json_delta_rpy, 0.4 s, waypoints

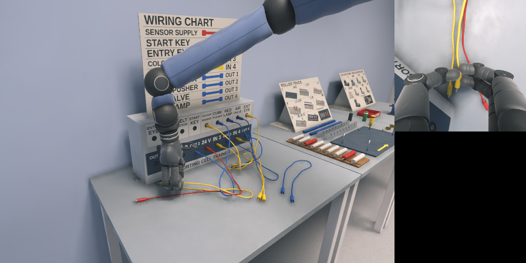R 781 -179 28, -5 -9 -99, -44 90 -6, 0, tips 0 -12 158, 15 6 158, -15 11 160. Base. Camera 294 329 493, 58 -74 -36, -79 -61 -1

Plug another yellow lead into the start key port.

{"arm": {"position": {"x": -17.1, "y": -54.9, "z": 76.5}, "rotation": {"roll": 1.5, "pitch": -1.0, "yaw": -7.6}, "thumb": {"thumb_x": 0.0, "thumb_y": 10.0, "thumb_z": -5.5}, "index": {"index_x": 0.0, "index_y": -4.4, "index_z": -2.5}, "middle": {"middle_x": 0.0, "middle_y": -9.4, "middle_z": -4.5}}, "base": {"forward": 0.0, "left": 0.1, "turn_left": 0.0}}
